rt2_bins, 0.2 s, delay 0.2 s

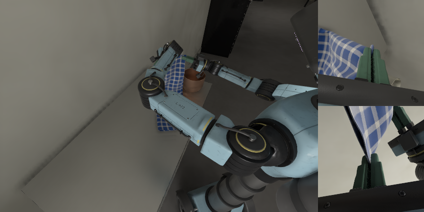R 657 100 310, 49 84 24, -85 52 -9, 3. L 681 271 273, 65 26 -72, 76 -10 64, 3. Camera -74 482 743, 65 -20 -73, -30 -96 -1

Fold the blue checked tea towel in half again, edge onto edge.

0 115 129 123 124 120 131 255 118 129 123 127 127 126 255
